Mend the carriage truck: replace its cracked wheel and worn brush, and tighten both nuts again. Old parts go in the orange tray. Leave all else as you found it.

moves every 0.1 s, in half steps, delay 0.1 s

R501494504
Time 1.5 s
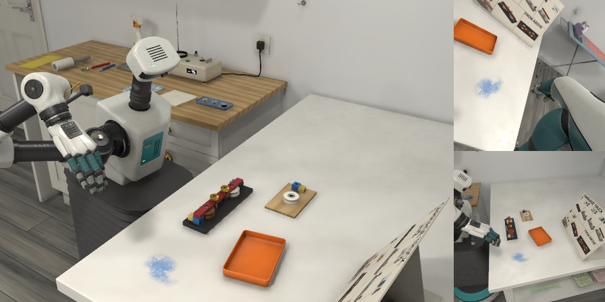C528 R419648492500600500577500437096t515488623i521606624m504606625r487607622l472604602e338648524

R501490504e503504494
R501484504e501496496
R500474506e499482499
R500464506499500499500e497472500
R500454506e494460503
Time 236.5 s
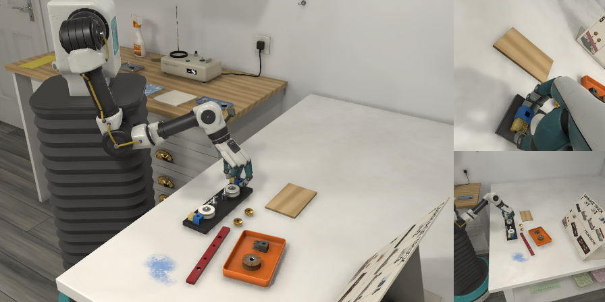C528 R508698572493599507585510448037t515520624i523571626m507571626r490542556l479541551e415672591

R497498503
R499500501
hold
R499500501
Rt500513498i500493498m499493498r499501499l500501500
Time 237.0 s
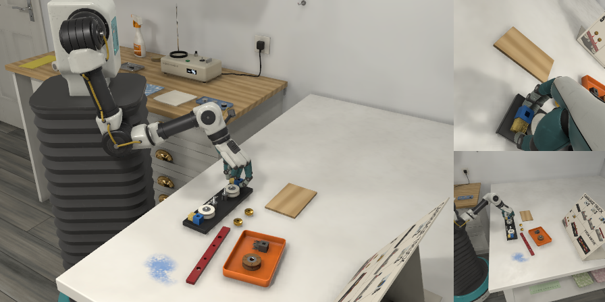C528 R508698572493599507585510448037t515520624i523571626m507571626r490542556l479541551e415672591

R499500501
hold
hold
hold
R500500503
R500502503
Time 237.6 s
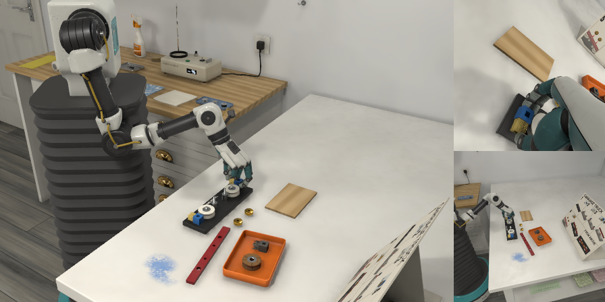C528 R508699572493599507585510448037t514519624i524571625m506571626r490543556l478542551e415672591

R500504503
R499504501
R499504501
R499504501
R499504501
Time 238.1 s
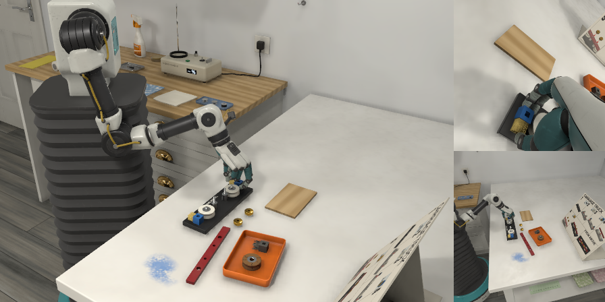C528 R508700572493599507585510448037t514519624i524571625m506571626r490543556l478542551e414672591

R499504501
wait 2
Rt501510498i499496499m500496499
Rt500503500i500498500m500498500
Rt500499500i500501500m500501500
Rt500497500i500503500m500503500
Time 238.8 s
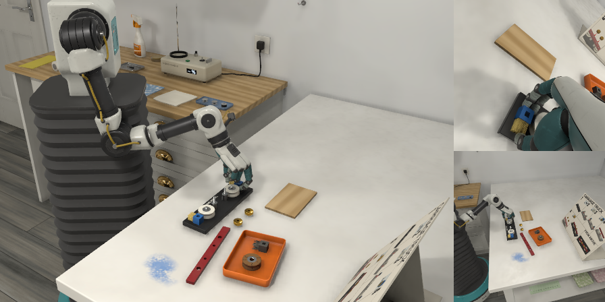C528 R508701572493600507585510448039t514518624i524572625m506571626r490543556l478542551e414672591

Rt500495500i500505500m500505500
Rt500493500i500508500m500509500r500498504l501498502
Rt501497500m500507500r500499504l500499503
Rr500498507l501498506
Ri499501500l500499504
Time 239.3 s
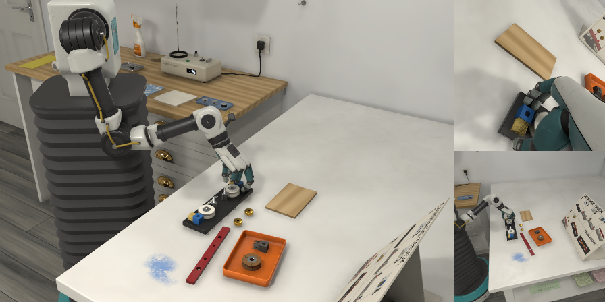C528 R508701572493599507585510448053t515512624i524580625m506581626r490541560l478540555e414672591

Rt500501500r500500504
Rr500500502l500500502
Rr500500502
Rl500500502
Rr500500501
R500494503
R500486503
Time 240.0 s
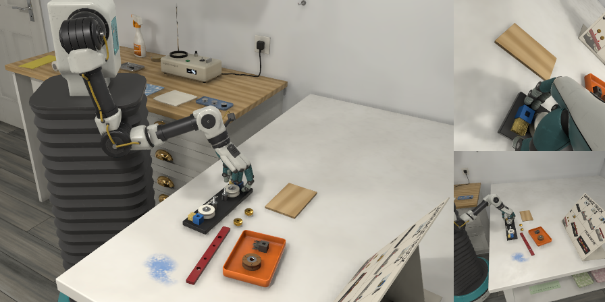C528 R508701572493599507585510448053t515513624i523580625m506581626r490540566l478539559e414672591

R500478503
R499476504l501500500
R497476503
R499476501
R501468496496500496500
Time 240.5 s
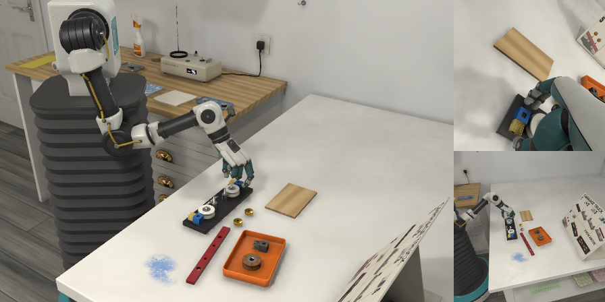C528 R508696572493599507585510448053t515513624i523580625m506581626r490540566l479539559e415672591

R506458489489502489500
R504458470486502486500
R500474449
R492490431497498497500
R488496424
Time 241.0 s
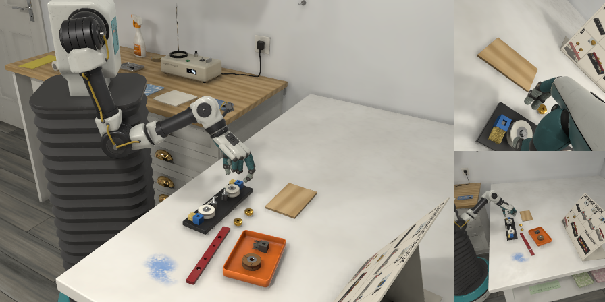C528 R508690563500600501585500447053t515513624i523580625m506581626r490540566l479539559e414672583

R485496424500496500500
R487496428
R488496432
R488496432500498500500
R487496431500496500500
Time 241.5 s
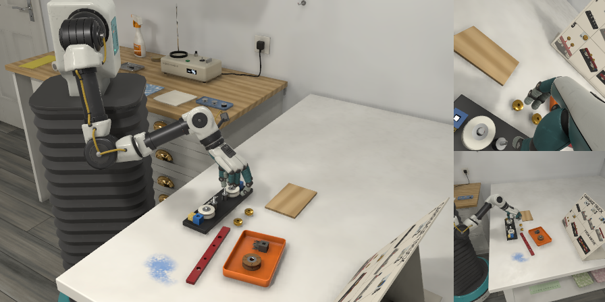C528 R505690545500600501586500449053t515513624i523580625m506581626r490540566l479539559e408667559

R487498428
R490498442499498499500
R494498469
hold
hold
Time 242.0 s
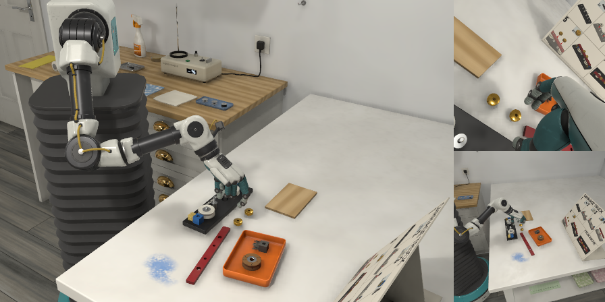C528 R503690533500600500587500451053t515513624i523580625m506581626r490540566l479539559e403660543

hold
R493502479500498500500t500505500i500495500m500495500
R483506455500496500500
R476508439499496501500t500505500i500495500m500495500
R476506439500496500500t500501500i500499500m500499500
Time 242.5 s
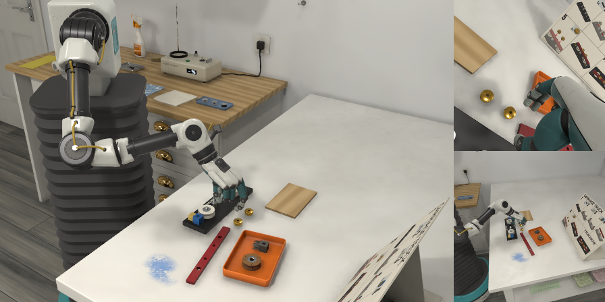C528 R501691527500600500588500452043t515518624i523576625m506576626r490540566l479539559e399653534

R477506441500496500500t500504499i500498500m500497499
R480506444500496500500t500502500i500498500m500498500
R480508446500496500500t500504500m500497500
R480508446500496500500t500499500i501500500m501500500
R478508442500496500500t500499500i501500500
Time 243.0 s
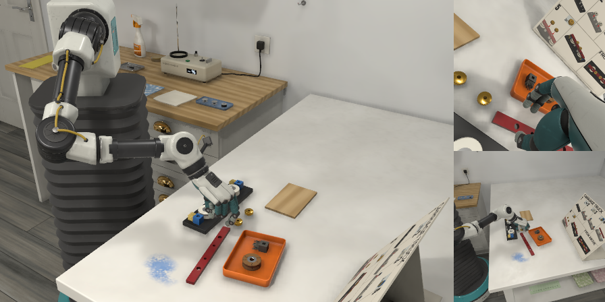C528 R496694512500600500590500455037t515521624i524573625m506573625r490540566l479539559e393634519

R478508442500496500500t500499500
R481514448500496500500
R483520458500496500500i499500500m499499500
R484526462500494500500
R484526465
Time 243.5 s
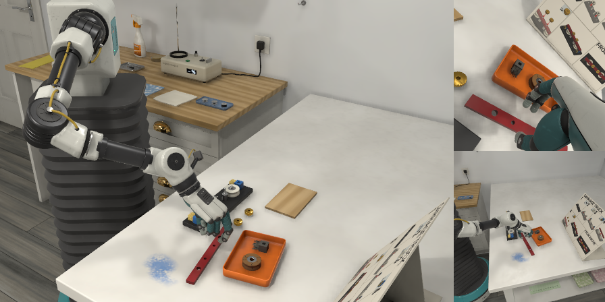C528 R491698500500600501591501459038t515520624i524574625m506573625r490540566l479539559e392622513

R491518477499496499500
hold
hold
hold
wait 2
R499504501
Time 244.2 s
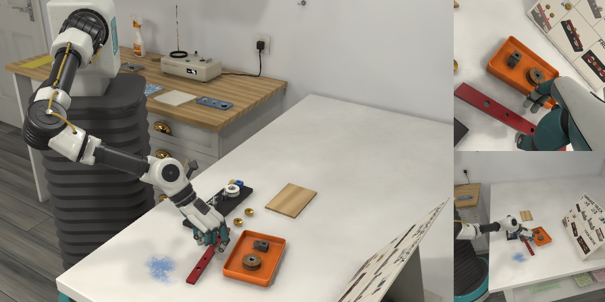C528 R490701497500600500592500461038t515520624i523574625m506573625r490540566l479539559e392624514

R499510501
R499516501
R500516503
R501516501
R500514500
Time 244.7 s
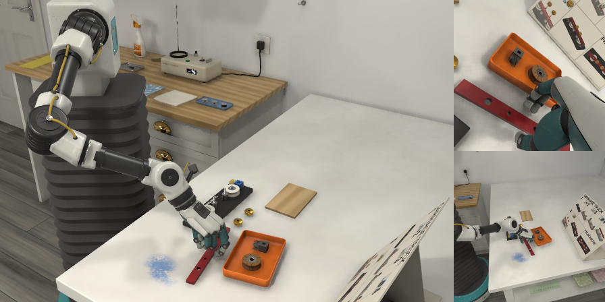C528 R490705497500600500592500461038t515520624i523574625m506573625r490540566l479539559e391631517

R500508500
hold
hold
Rt500505500i500495500m500495500
hold
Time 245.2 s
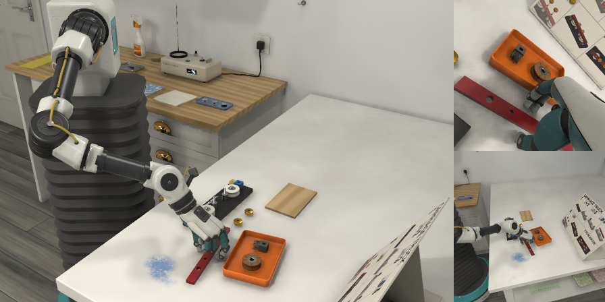C528 R490706496500600500592500461037t515520624i523572625m506571625r490540566l479539559e391633518

Ri500495500m500495500
R500498503t500504500i500495500m500495500
Rt500504500i500495500m500495500
Rt500505500i500495500m500495500
Rt500505500i500495500m501500500
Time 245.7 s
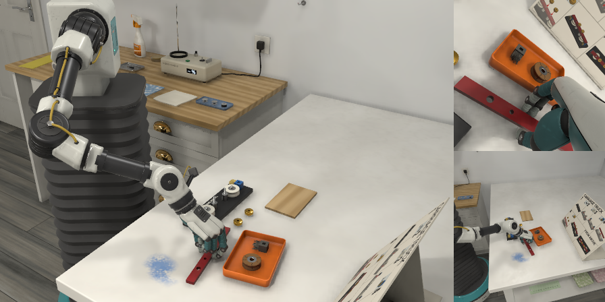C528 R490706497500600500592500461023t515526624i523564625m506564625r490540566l479539559e391633518

Rt500505500i500495500
Rt500506500i500497500m500502500
Rt501507498i500497499m500496499
Rt502517495i499492497m499491497r500500498l500500498
Rt503526490i498487495m499487495r500500497
Rt503528489i497486494r500500497l500500497
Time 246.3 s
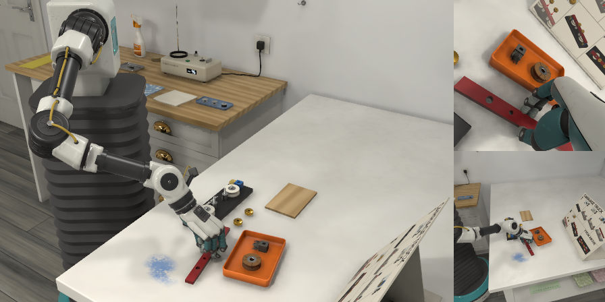C528 R490706496500600500592500461017t515529624i524561625m506562625r490540565l479539558e391633518

Rt503528489i497485494m500487494r500500497
Rm500487495r500500497l501501498
Rr500500497l501501498
Rr500501497l500501498
hold
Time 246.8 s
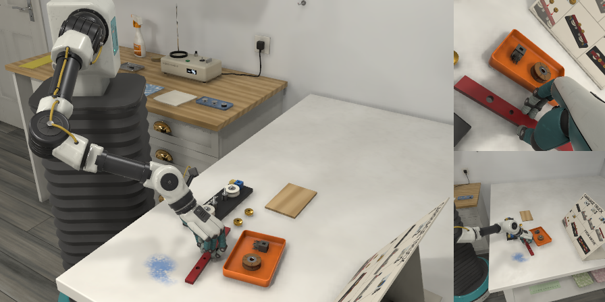C528 R490706496500600500592500461016t515530624i523561625m507561625r490540560l479540554e391633518

R500496503r500501497l500500498
R500494503
R500490503r500501498l500501498
R500488503
R500488503
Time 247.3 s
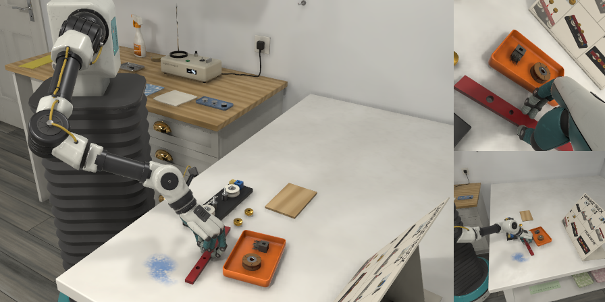C528 R490706497500600500592500460016t515530624i523561625m507562625r490542556l478542551e391632517

R500488503
R500488503
R500488503
R500490503
hold
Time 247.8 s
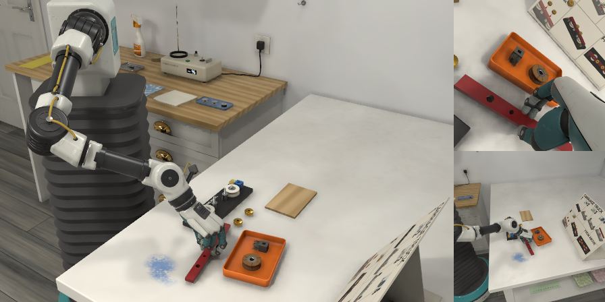C528 R490704497500600500592500461016t515530624i523561625m507562625r490542556l478542551e391629516

hold
hold
R499500504
R499502504
R500504503
R501504501
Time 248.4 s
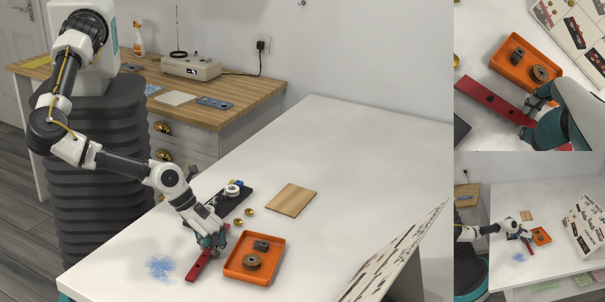C528 R490705497500600500592500461016t515530624i523561625m507562625r490542556l478542551e391630517

R501504501
R499504501
hold
Rt502527490m498486494r500501499
hold
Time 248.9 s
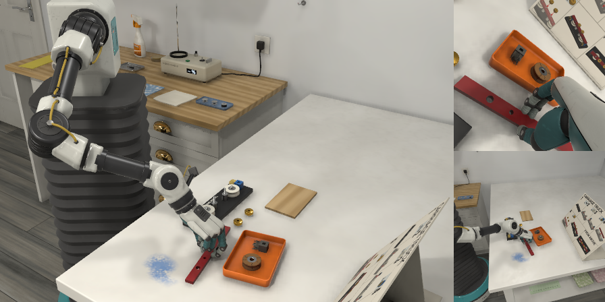C528 R490706497500600500592500461016t515530624i523561625m507561625r490542556l478542551e391632518

hold
R500498503t501514496i500492498m500493497
Rt500501500i501500500m501500500
R500496503t500498500i500502500m501503500
Rt500497500i499504500m501504500
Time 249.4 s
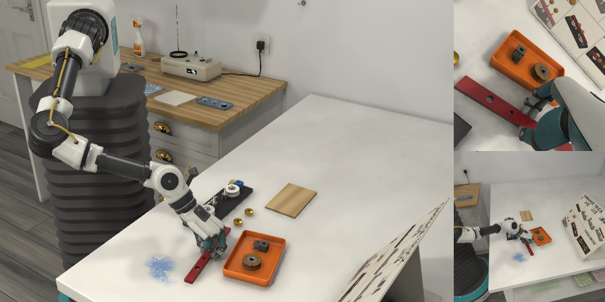C528 R490706497500600500592500461020t515528625i524563626m506563625r490543556l478542551e391633518

Rt500494500i499508500m500508500r500498502l500499501
Ri500507500r500497504l501497503
Rt500497500r500498506l500498505
Ri501501500l500499503
Rt500501500l500500502
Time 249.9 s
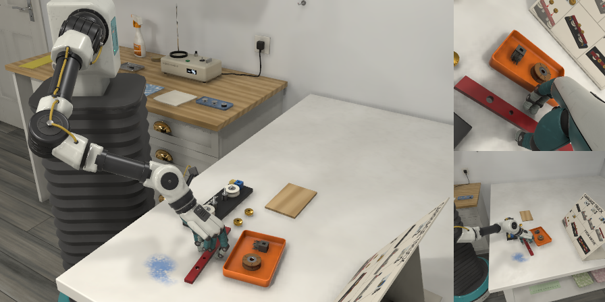C528 R490706497500600500592500461033t515522625i523570625m506571625r490540561l478539555e391632518

Rr500500502l501500502
Rr500500502
Rr500500502l500500502
R500498503r500500502l500500502
R500500503r500500502
Rl500500501
R500500503
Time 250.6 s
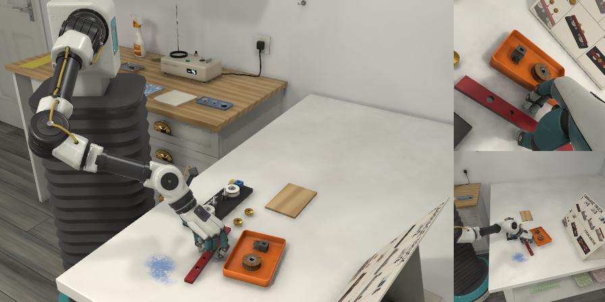C528 R490706497500600500592500461032t515523625i524570625m506571625r490540566l479539559e391633518

R500502503
hold
R499504501
hold
hold
Rt501506500i500495500m500495500
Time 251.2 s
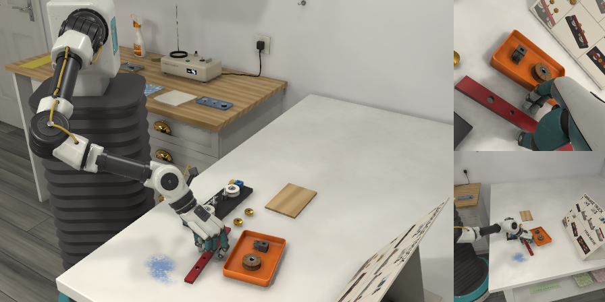C528 R490706497500600500592500461032t514523625i524570625m506571625r490540566l478539559e391633518

hold
Ri500494500m500495500
R501504501t500507500i500494500m500495500
Rt500507499i500494500m500495500
Rt500508499i500499500m500495500
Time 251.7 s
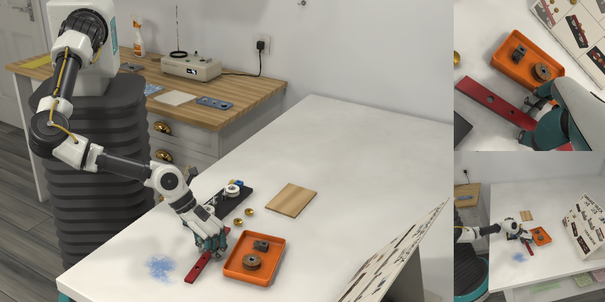C528 R490706497500600500592500461022t514525625i524562626m506562626r490540566l478539559e391633518

Rt501510499m500495500
Rt501505499i500498500m500499500
Rt501513497i499494499m500496498r500500499l500500499
Rt502521494i498490497m500492496r500500497l501500497
Rt503526491i498489496m499490495
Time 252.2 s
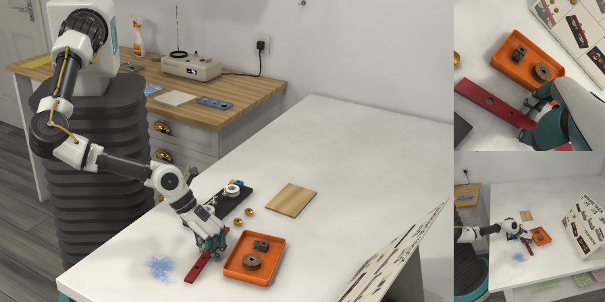C528 R490706497500600500592500461018t515527625i524560626m507560625r490540564l479539558e391633518

Rr500500497l501501497
Ri498489496m499490495r500500497
Rr500500497l500500498
Rr500500497l500500498
hold
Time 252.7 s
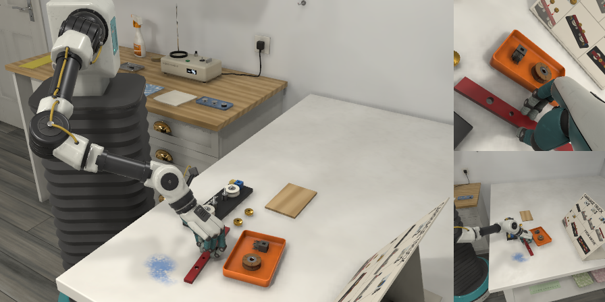C528 R490706497500600500592500461017t515528625i523559625m506560625r490540559l479540554e391634519

Rt502525492i499489496r500501497l500501498
hold
R500500500
R500496500r499501499l500501499
R501494501
R500490503500500500500
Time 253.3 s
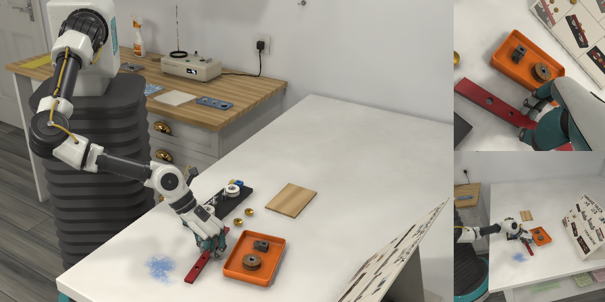C528 R490706497500600500592500460017t514528625i524559625m506560625r490541557l479541552e391633518

R499486504r500502499
R500484503
R500486503
R501488504
R500486503
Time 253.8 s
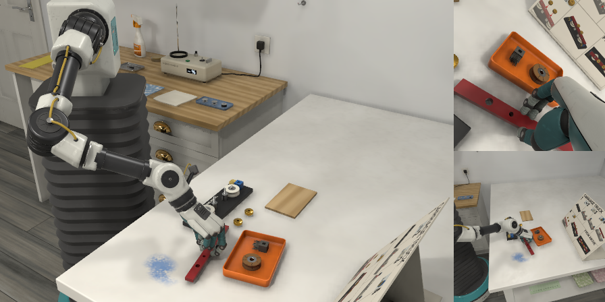C528 R490704497500600501592500460017t514528625i524559625m506560625r490543556l478542551e391630516

R501486501
hold
R500494503
hold
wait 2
R500488508
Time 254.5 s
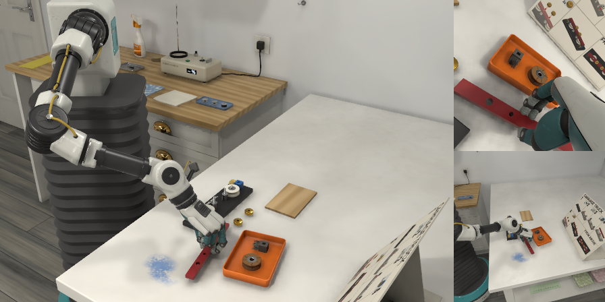C528 R490703497500600501592500460017t514528625i524559625m506560625r490543556l478542551e391628515

R503482514500502500500
R504476518499504501500
R503474520
R503474520500504500500
R504476521500504500500
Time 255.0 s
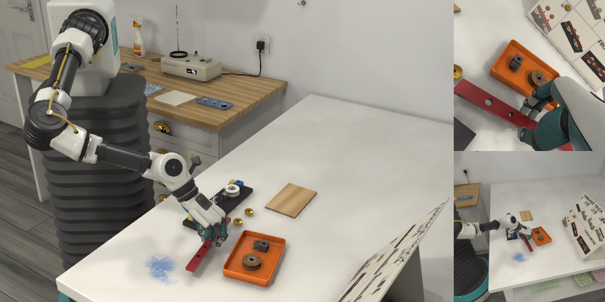C528 R491698500500600500591500458017t514528625i524559625m506560625r490543556l478542551e392623513

R509478531500504500500
R512478542500504500500
R513480549500504500500
R513482552500506500500
R516482552500506500500t504525492
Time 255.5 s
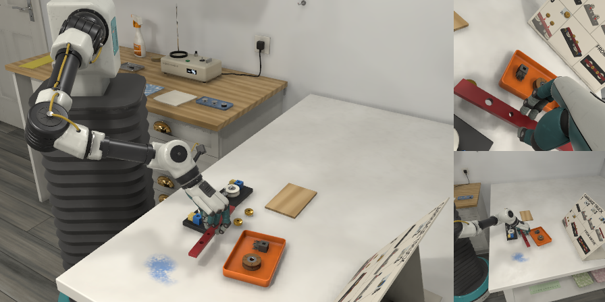C528 R494694509500600500589500455017t514528625i524559625m506560625r490543556l478542551e392629516

R516482552500506500500
R516482549500504500500
R514482548500504500500
R516480549500504500500
R514482551500506500500
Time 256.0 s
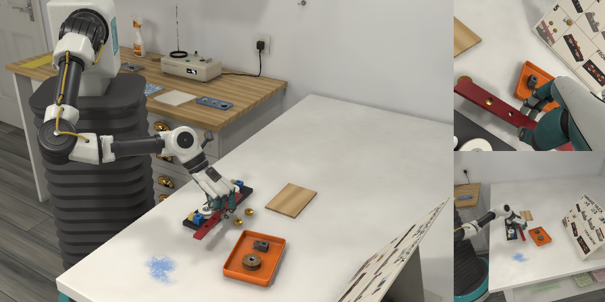C528 R497691521500600500587500451017t515528625i524559626m506560625r490543556l478542551e395643525

R509486551
R499492550
R493496550499502501500
R493496550
R496496552500502500500
